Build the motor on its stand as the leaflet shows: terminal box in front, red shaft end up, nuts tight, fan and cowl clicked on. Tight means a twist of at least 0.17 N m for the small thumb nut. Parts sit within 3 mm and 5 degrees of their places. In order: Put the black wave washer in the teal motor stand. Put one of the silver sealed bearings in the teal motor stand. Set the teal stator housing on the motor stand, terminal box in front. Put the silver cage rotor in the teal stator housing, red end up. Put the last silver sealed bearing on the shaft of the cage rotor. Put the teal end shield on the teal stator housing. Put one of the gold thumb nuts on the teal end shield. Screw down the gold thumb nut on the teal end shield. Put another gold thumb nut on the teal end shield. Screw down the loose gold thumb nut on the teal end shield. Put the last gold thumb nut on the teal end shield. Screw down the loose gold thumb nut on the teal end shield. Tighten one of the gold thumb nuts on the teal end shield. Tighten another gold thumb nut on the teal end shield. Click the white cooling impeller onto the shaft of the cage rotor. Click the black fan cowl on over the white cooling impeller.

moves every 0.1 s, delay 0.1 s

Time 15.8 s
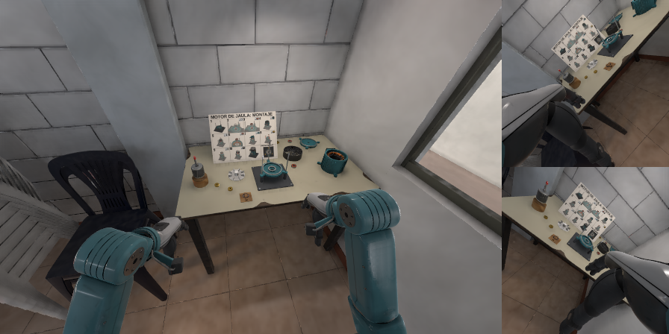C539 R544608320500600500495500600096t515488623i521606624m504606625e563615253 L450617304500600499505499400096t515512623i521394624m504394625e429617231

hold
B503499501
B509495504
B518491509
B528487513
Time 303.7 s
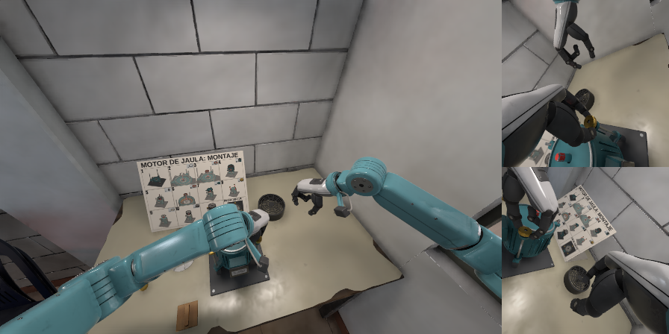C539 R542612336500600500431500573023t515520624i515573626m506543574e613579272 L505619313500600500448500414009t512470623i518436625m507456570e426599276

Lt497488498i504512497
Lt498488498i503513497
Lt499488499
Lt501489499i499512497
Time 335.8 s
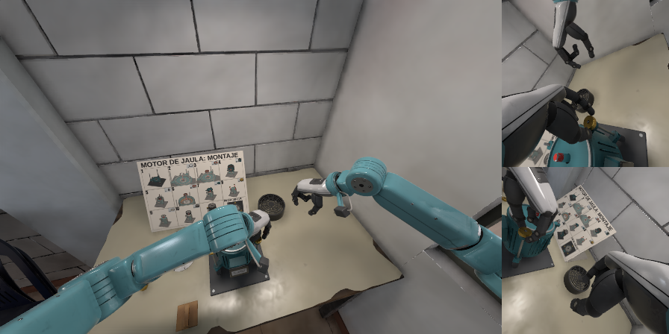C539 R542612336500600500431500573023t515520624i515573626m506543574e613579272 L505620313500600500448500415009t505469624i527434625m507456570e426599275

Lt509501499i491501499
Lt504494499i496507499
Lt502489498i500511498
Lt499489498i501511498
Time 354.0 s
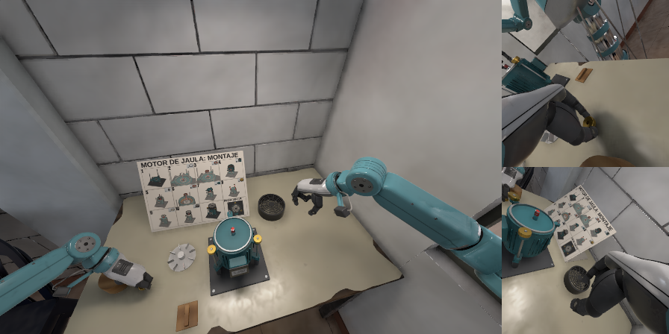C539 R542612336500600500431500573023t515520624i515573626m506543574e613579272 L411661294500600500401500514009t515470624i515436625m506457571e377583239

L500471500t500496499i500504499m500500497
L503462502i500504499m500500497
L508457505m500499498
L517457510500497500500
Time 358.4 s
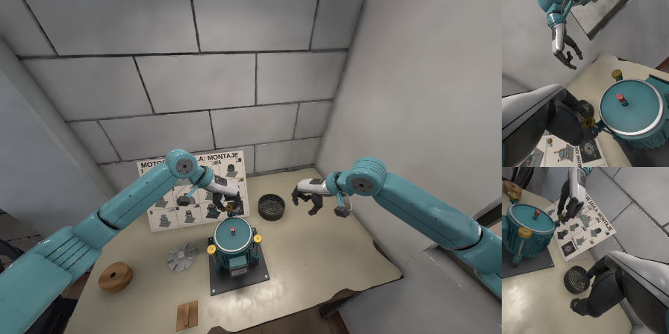C539 R542612336500600500431500573023t515520624i515573626m506543574e613579272 L481615337500600500403500477010t515471624i515435625m506456566e411584283

L500504500
L500505500
L500506499
L500505500
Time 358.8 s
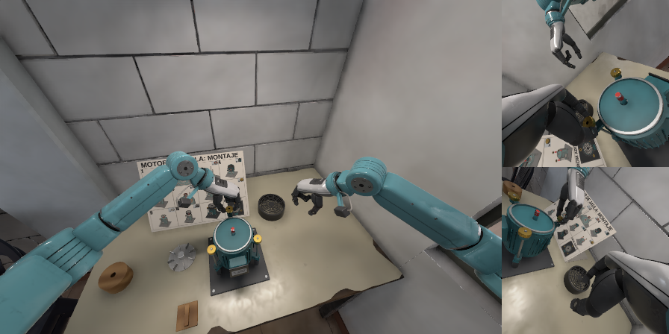C539 R542612336500600500431500573023t515520624i515573626m506543574e613579272 L481617337500600500403500477010t515471624i515435625m506456566e411585283

L500504500
L500504500
L500504500
L499503500
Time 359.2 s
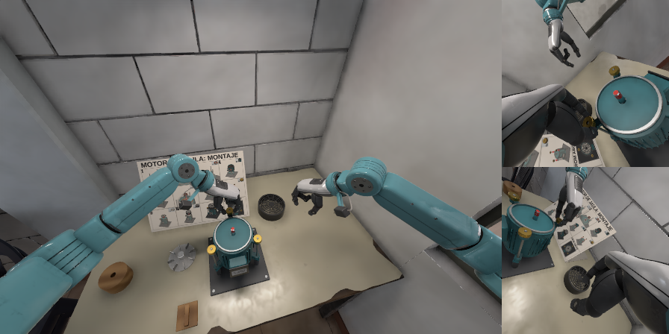C539 R542612336500600500431500573023t515520624i515573626m506543574e613579272 L481619337500600500403500477010t515471624i515435625m506456566e411585282

Lm500500501
L500500500t500495499i501507498
Lt500494499i501508498m500499499
Lm500499498
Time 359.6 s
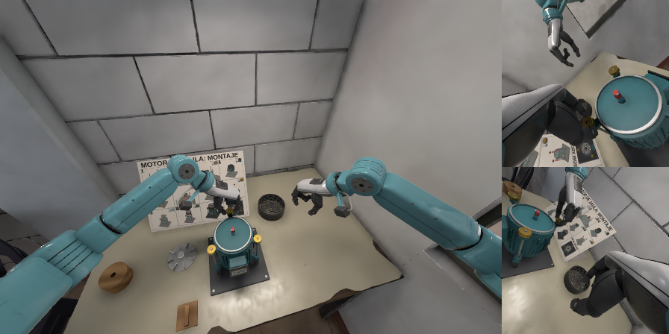C539 R542612336500600500431500573023t515520624i515573626m506543574e613579272 L481619337500600500403500477009t515471624i516436625m506456567e411586282

Lm500499498
Lm500500498
hold
Li501507498
Lt500497499i500503499
Lt500501500i500499500m500500501
hold
Lt500502500i500499500
Lt500502500i500498500
Lt500504500i500497500
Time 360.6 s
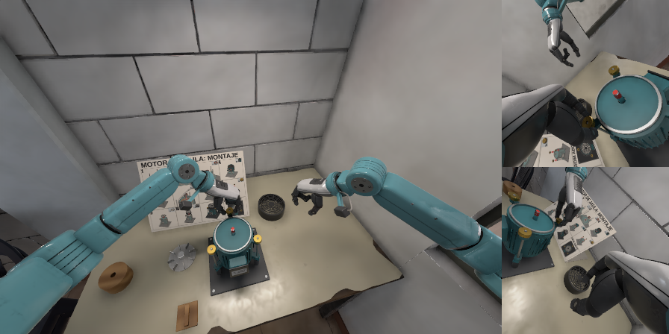C539 R542612336500600500431500573023t515520624i515573626m506543574e613579272 L481619337500600500403500477013t515472624i515434625m506455564e411586282

Lt500503500i500497500
Lm500501504
Lt500501500m500500506
Lm500500506
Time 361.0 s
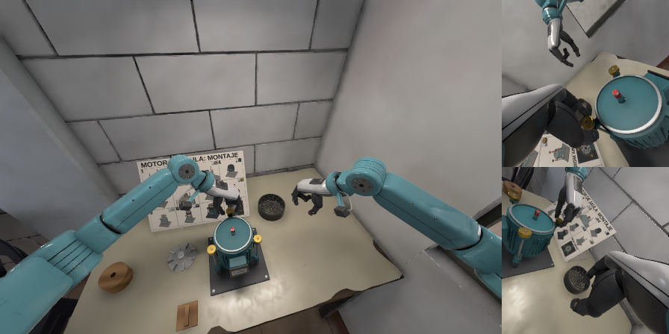C539 R542612336500600500431500573023t515520624i515573626m506543574e613579272 L481619337500600500403500477017t515475624i515431625m506456567e411586282

Lm500500502
L499500501m500500502
Lm500500502
L499499502
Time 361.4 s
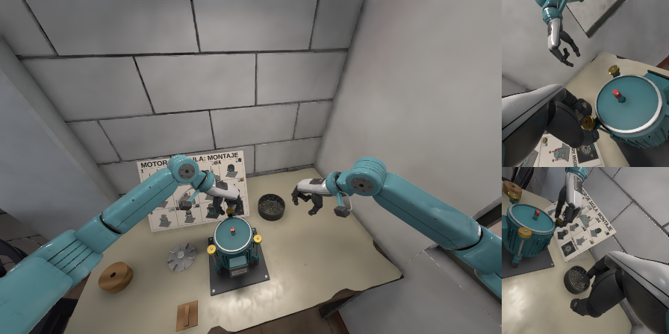C539 R542612336500600500431500573023t515520624i515573626m506543574e613579272 L481619337500600500403500477017t515476624i515430625m506456571e411586282

L499499501m500500502
Lm500500502
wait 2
Lt501497500i500503500
Lt501495500i500505500
Lt500495500
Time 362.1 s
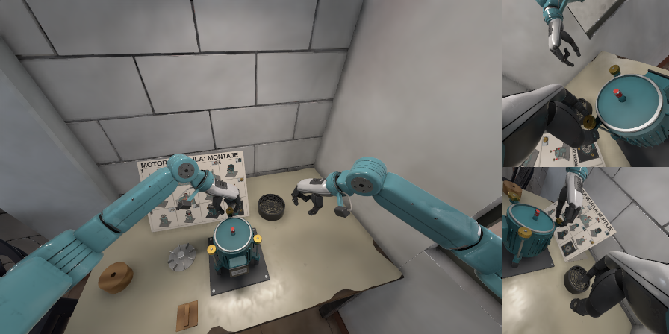C539 R542612336500600500431500573023t515520624i515573626m506543574e613579272 L481619337500600500403500477017t515475624i515431625m506456574e411585282

Lt500496500i499500500
Lt500496500
Lt500501500i500502500
Lt500498499i501507499
Lt500494498i501511497m500500497
